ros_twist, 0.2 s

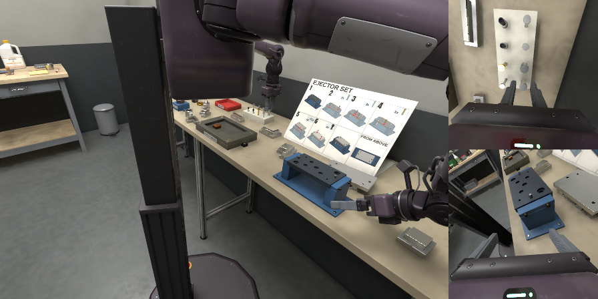R 409 -165 67, -40 72 -57, 92 28 -28, 110. L 428 585 77, -1 0 -100, 88 48 -1, 30. Base. Camera -7 -592 510, 13 86 -49, 99 -15 1

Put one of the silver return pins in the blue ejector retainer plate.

right_twist: {linear: {x: 0.000, y: 0.000, z: 0.000}, angular: {x: 0.00, y: 0.00, z: 0.00}}
right_gripper: {position: 0.110}
left_twist: {linear: {x: -0.003, y: 0.000, z: -0.002}, angular: {x: 0.03, y: -0.02, z: 0.00}}
left_gripper: {position: 0.026}
cmd_vel: {linear: {x: 0.000, y: 0.000}, angular: {z: 0.00}}
